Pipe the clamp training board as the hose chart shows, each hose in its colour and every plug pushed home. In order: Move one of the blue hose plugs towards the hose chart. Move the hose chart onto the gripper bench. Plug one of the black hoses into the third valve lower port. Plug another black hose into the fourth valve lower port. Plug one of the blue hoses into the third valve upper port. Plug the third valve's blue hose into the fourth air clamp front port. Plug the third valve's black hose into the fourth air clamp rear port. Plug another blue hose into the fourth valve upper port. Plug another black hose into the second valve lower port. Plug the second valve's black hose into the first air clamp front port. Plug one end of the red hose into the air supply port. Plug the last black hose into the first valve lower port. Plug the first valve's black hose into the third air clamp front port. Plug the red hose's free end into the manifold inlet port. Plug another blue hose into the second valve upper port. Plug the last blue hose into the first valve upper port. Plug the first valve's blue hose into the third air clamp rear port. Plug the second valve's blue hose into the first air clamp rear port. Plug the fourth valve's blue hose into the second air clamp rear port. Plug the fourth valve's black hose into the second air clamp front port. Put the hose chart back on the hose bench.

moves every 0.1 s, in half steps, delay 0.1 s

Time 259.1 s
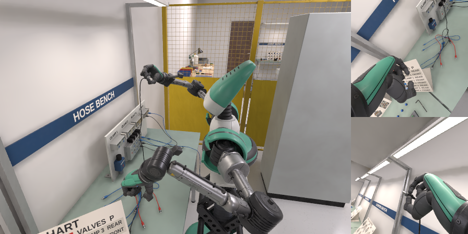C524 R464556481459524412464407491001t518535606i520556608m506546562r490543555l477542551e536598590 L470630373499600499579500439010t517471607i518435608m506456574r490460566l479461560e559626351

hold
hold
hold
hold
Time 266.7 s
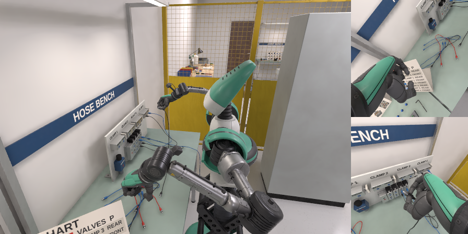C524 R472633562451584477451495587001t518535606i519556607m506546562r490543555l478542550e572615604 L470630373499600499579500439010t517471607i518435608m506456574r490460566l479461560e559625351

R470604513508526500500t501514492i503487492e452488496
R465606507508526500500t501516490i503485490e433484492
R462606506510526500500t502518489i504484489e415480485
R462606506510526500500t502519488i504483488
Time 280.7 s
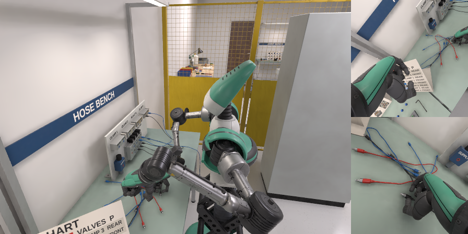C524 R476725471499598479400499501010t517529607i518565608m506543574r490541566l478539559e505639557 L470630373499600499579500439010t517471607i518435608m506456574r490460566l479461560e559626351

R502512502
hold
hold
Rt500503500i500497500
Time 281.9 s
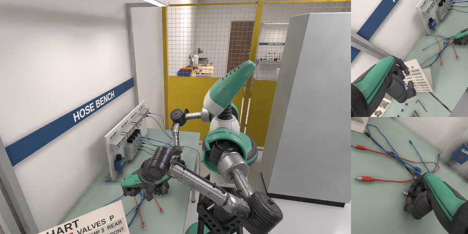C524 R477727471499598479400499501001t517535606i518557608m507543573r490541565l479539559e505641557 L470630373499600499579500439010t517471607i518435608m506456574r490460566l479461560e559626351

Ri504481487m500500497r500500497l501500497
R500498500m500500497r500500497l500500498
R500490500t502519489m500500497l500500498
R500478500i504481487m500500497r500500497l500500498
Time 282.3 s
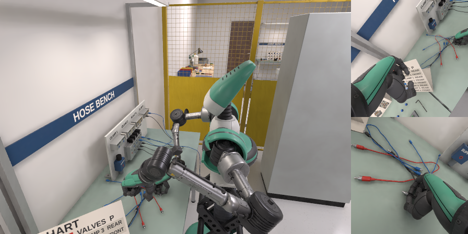C524 R477727471499598479400499501000t518536605i519556608m507543569r490541561l479539555e505640557 L470630373499600499579500439010t517471607i518435608m506456574r490460566l479461560e559626351

R500462500t502519488m500500497l500501498
R500448500m500500497r500501497l500501498e498466509
R500434500e496454511
R500432500m500501498r500501498l500501498
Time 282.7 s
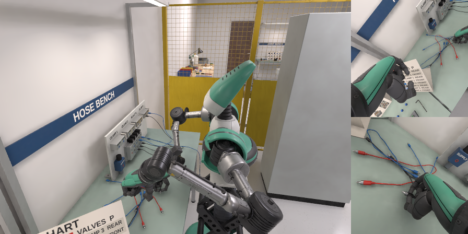C524 R476719471499598479400499501000t518536606i519556608m507543565r490541558l479540553e504634559 L469630373499600499579500439010t517471607i518435608m506456574r490460566l479461560e559625351

R500456500
R500482500
Rm500501499r499501499
hold
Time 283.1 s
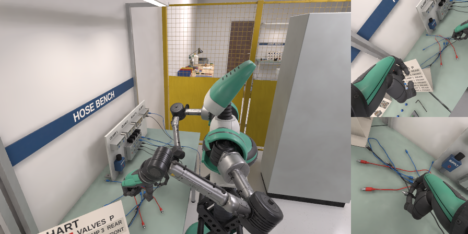C524 R476711471499598479400499501000t518536606i519556608m507544564r490542557l478541551e504631560 L470630373499600499579500439010t517471607i518435608m506456574r490460566l479461560e559626351

hold
R500480500
R500460500500502500500
R499434504500508500500e501462506
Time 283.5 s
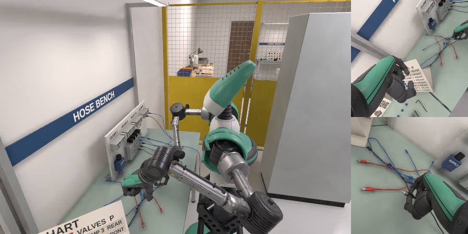C524 R476709471499598479400499501000t518536606i519556608m507545563r490542556l478541551e505629561 L470630373499600499579500439010t517471607i518435608m506456574r490460566l479461560e559626351

R500418508500516502500e501454506
R495394515499530504500e502450502
R492382522497544507500e502450498
R485378534497554507500e502452500
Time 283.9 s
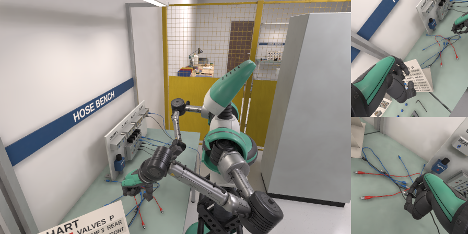C524 R475691473493598479401497517000t518536606i519556608m507545563r490542556l478541551e505619562 L470630373499600499579500439010t517471607i518435608m506456574r490460566l479461560e559625351

R476386542497556507500e503456497
R470400549495556507500e506462499
R465410557496558509500
R462432563494558509500
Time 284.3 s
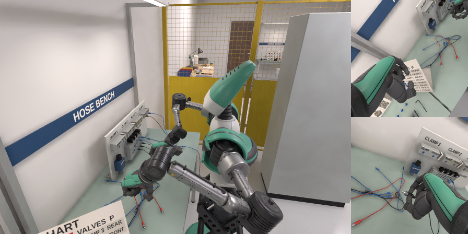C524 R471670481482596480413493549000t518536606i519556608m507545563r490542556l478541551e506613562 L469630373499600499579500439010t517471607i518435608m506456574r490460566l479461560e559625351

R456446564494558509500e506484507
R451462566494558509500e508470500 Le500500498
R447472568494558509500e508466500
R445492569492558510500e502494502
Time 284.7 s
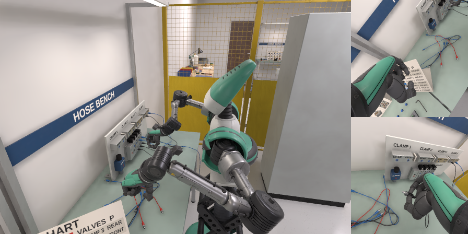C524 R461658496467594487444492582000t518536606i519556608m507545563r490542556l478541551e508606564 L470630373499600499579500439010t517471607i518435608m506456574r490460566l479461560e559626351

R440500566492556510500e496512499
R438518562491556508500e490520490 Le500498500
R435530561491556508500e486524483
R432540555491558508500e482534475
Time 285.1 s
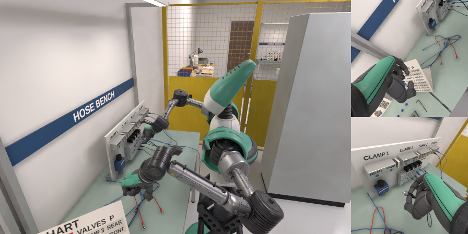C524 R448660509458591496481495598000t518536606i519556608m507545563r490542556l478541551e506610562 L470630373499600499579500439010t517471607i518435608m506456574r490460566l479461560e559626351

R425536551492556510500e481536469
R429538542493548508500e479532459
R435534532495538505500e483524459
R445526520497522503500
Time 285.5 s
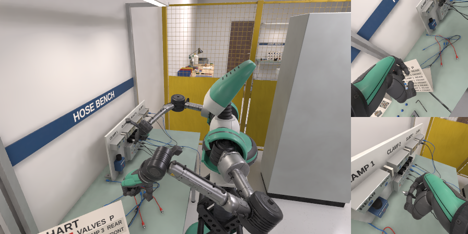C524 R433667520455589508518501598000t518536606i519556608m507545563r490542556l478541551e502616554 L469630373499600499579500439010t517471607i518435608m506456574r490460566l479461560e559626351

R455518512498508502500
R475508505
hold
hold
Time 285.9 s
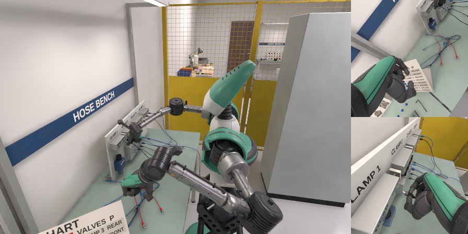C524 R425671522454588510525502597000t518536606i519556608m507545563r490542556l478541551e501618551 L469630373500600499579500439010t517471607i518435608m506456574r490460566l479461560e559626351

hold
hold
hold
R500498498
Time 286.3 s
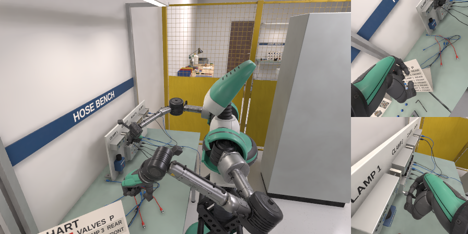C524 R425671522454588510524502597000t518536606i519556608m507545563r490542556l478541551e501618551 L470630373499600499579500439010t517471607i518435608m506456574r490460566l479461560e559626351

hold
hold
R500500500
hold
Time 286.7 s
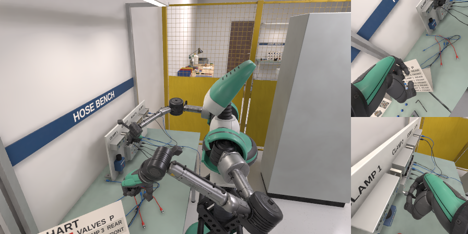C524 R425670522454588510524502597000t518536606i519556608m507545563r490542556l478541551e501618551 L470630373499600499579500439010t517471607i518435608m506456574r490460566l479461560e559626351

hold
hold
R496500501
R492500502
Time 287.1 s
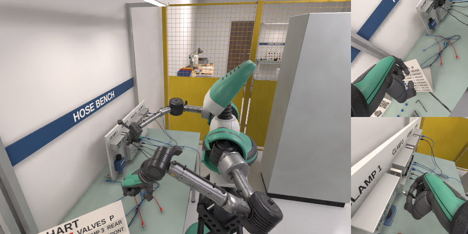C524 R425670522454588510524502597000t518536606i519556608m507545563r490542556l478541551e501618550 L470630373499600499579500439010t517471607i518435608m506456574r490460566l479461560e559626351

R493502504
R493502504
R493502504500502500500
R492500502
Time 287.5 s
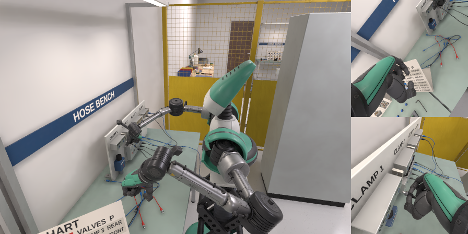C524 R423671522454588510524502597000t518536606i519556608m507545563r490542556l478541551e501619549 L470630373499600499579500439010t517471607i518435608m506456574r490460566l479461560e559626351

R492500502
R494500501
R494500501
R494500501
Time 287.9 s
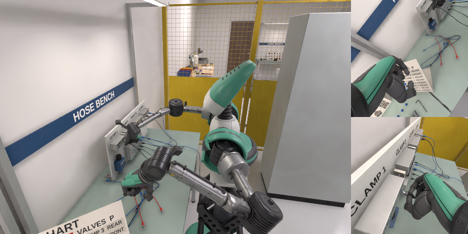C524 R422671523454588510525502597000t518536606i519556608m507545563r490542556l478541551e500619548 L470630373499600499579500439010t517471607i518435608m506456574r490460566l479461560e559626351

R494496501
R497492503
R498490502
R497490503
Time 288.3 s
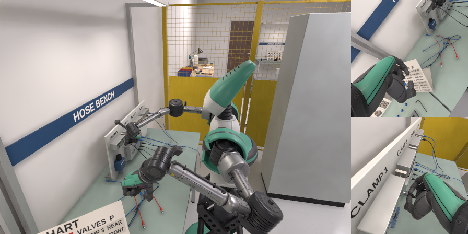C524 R421671523454588510525502597000t517536606i519556608m507545563r490542556l478541551e500619548 L470630373499600499579500439010t517471607i518435608m506456574r490460566l479461560e559626351

R497488503
R497486503
hold
hold
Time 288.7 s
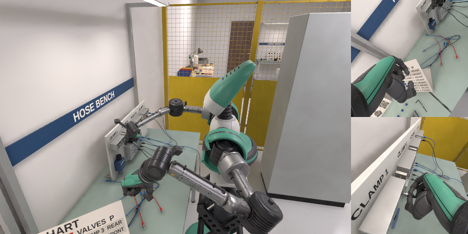C524 R421669523455589510525502597000t515536606i518557608m507545563r490542556l478541551e500618548 L470630373499600499579500439010t517471607i518435608m506456574r490460566l479461560e559626351

hold
hold
R496494499
R493494497
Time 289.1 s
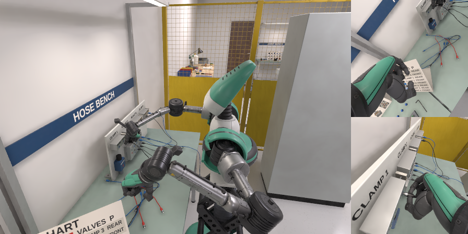C524 R421669523455589510525502597000t515536606i518557608m507545563r490542556l478541551e500618548 L470630373499600499579500439010t517471607i518435608m506456574r490460566l479461560e559626351

R492494500
R490494500
R488494501
R484496501
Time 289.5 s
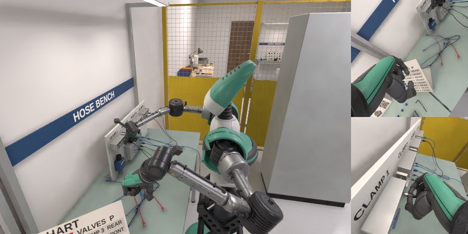C524 R420669523455589510525502597000t515536606i518557609m507545563r490542556l478541551e500618547 L470630373499600499579500439010t517471607i518435608m506456574r490460566l479461560e559626351

R482496504
R482496502
R482496502t507519488r500501499
R482496502
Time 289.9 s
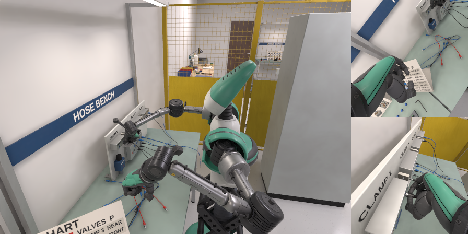C524 R419669523455589510525502597000t515537606i518557609m507545563r490542556l478541551e500619545 L470630373499600499579500439010t517471607i518435608m506456574r490460566l479461560e559626351

Rt506519488
hold
R490498500
R496498499
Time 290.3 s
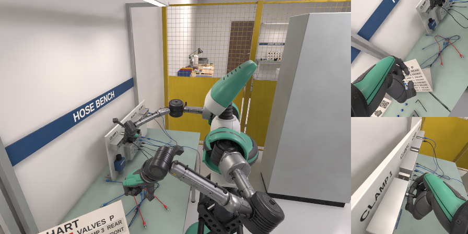C524 R419669523455588510525502597000t515537606i518557609m507545563r490543556l478541551e500619545 L470630373499600499579500439010t517471607i518435608m506456574r490460566l479461560e559626351

R502498498
R505498497
hold
hold
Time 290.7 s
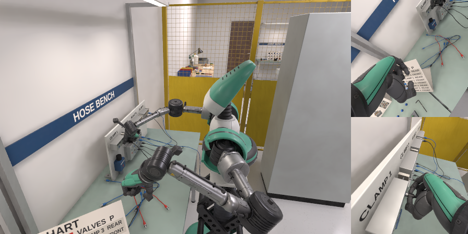C524 R419669523454588510525502597000t516536606i518557609m507545563r490543556l478541551e500619546 L469630373500600499579500439010t517471607i518435608m506456574r490460566l479461560e558626351

hold
hold
hold
hold
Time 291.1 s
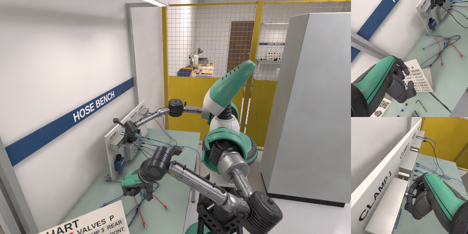C524 R419669523454588510525502597000t516536606i518557609m507545563r490543556l478541551e500619546 L469630373500600499579500439010t517471607i518435608m506456574r490460566l479461560e559626351

hold
hold
hold
hold
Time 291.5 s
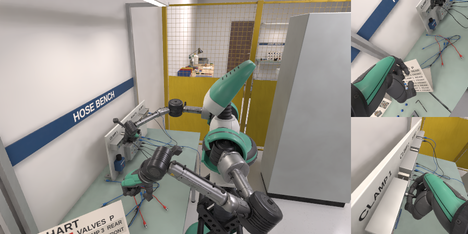C524 R419669523454588510525502597000t516536606i518557609m507545563r490543556l478541551e500619546 L469630373500600499579500439010t517471607i518435608m506456574r490460566l479461560e559626351

hold
hold
Rt503519487
hold
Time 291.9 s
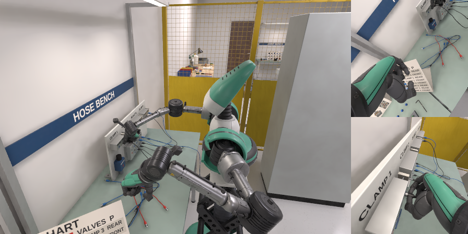C524 R419669523454588510525502597000t516536606i518557609m507545563r490543556l478541551e500619546 L469630373500600499579500439010t517471607i518435608m506456574r490460566l479461560e559626351

hold
hold
hold
hold
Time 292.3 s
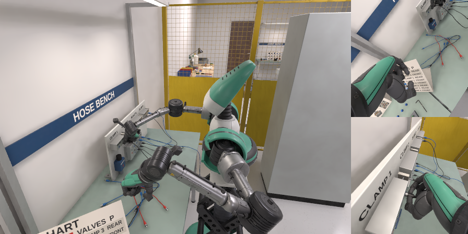C524 R419669523454588510525502597000t516536606i518557609m507545563r490543556l478541551e500619546 L469630373500600499579500439010t517471607i518435608m506456574r490460566l479461560e559626351

hold
hold
hold
hold
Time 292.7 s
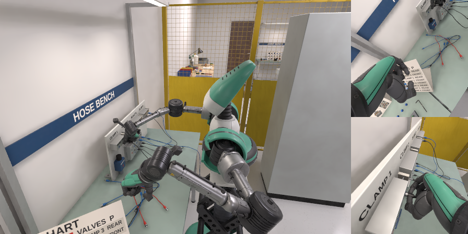C524 R419669523454588510525502597000t516536606i518557609m507545563r490543556l478541551e500619546 L469630373500600499579500439010t517471607i518435608m506456574r490460566l479461560e559626351

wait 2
Rt501510494i502489493
Rt500501500i500499500
Rt500499500i500501500
Rt500498500i500501500
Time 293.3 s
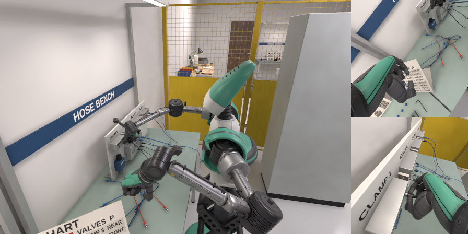C524 R419668523454588510525502597001t516535607i518558610m507545563r490543556l478541551e500619546 L470630373499600499579500439010t517471607i518435608m506456574r490460566l479461560e559626351

Rt500497500i500501499
Rt500497501i500502499
R502500500t500494500i499507499m500499504r500498504l500500502
Rt501496500i499507498m500500506r500499504l500499503
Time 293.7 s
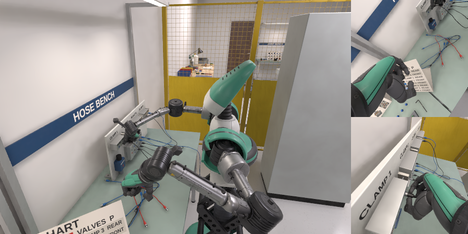C524 R419669523454588510525502597007t516531607i518562609m507545564r490542557l478541551e500619546 L470630373500600499579500439010t517471607i518435608m506456574r490460566l479461560e559626351

Ri499504499m500500506r500498507l501498506
Rm500500506
R506496501500498498500t501500500i500499500m500499505r500500503l500500503
R517488503497498497500r500500502l500500502
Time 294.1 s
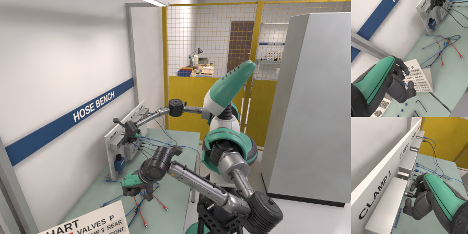C524 R420668523455589510525502597011t517529607i517566608m507544572r490541563l479539557e500618547 L470630373500600499579500439010t517471607i518435608m506456574r490460566l479461560e559626351

R526480507494494489500i500499500r500500502
R529478512492486479500m500500501e511476534
R532476518485478468500r500500502l501500501
R538474527480472463500
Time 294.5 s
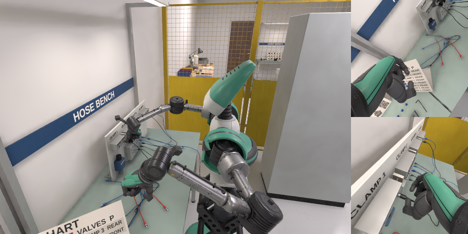C524 R426665524466594500516505599010t517529606i517565608m507544574r490541565l479539559e502615554 L470630373499600499579500439010t517471607i518435608m506456574r490460566l479461560e559626351

R547470537476466462500
R555468546474462465500e541474579 Le498500500
R564466552473460469500e553472585
R572464558472458473500e567478592
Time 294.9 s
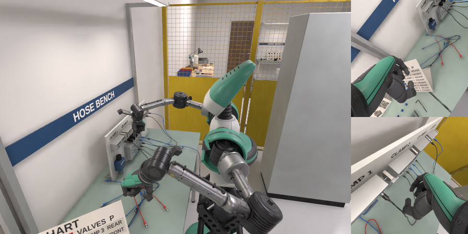C524 R438658532492597478494521598010t518529606i517565608m507544574r490541566l479539559e511610570 L469630373500600499579500439010t517471607i518435608m506456574r490460566l479461560e558626351

R579464565471454480500
R584460570472450483500
R590462575473450489500
R594462578474448495500
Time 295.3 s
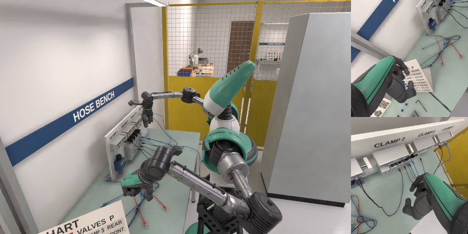C524 R456651545514591461466541585010t518529606i517565608m507544574r490541566l479539559e528610589 L469630373500600499579500439010t517471607i518435608m506456574r490460566l479461560e558626351

R597464580476448501500
R601464581479446507500
R599466583484446512500
R598466586487448517500
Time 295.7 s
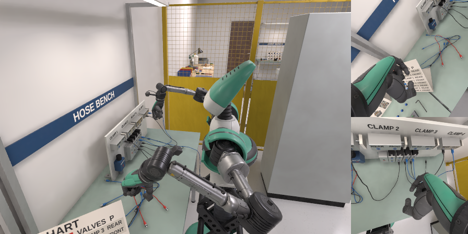C524 R477643561525586456437549560010t518529606i517565608m507544574r490541566l479539559e554615602 L470630373500600499579500439010t517471607i518435608m506456574r490460566l479461560e558626351

R596468586492448520500
R596470584497448523500
R591472581501448526500
R586474578506450527500
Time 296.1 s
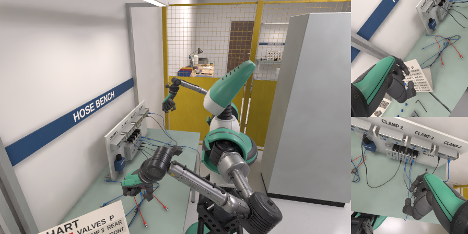C524 R496637579526589462413538530010t518529606i517565608m507544574r490541566l479539559e580620604 L470630373500600499579500439010t517471607i518435608m506456574r490460566l479461560e558626351

R579476575510452529500
R573478574514454530500
R566480570519456531500
R558484563523456530500e558528475 Le500500498
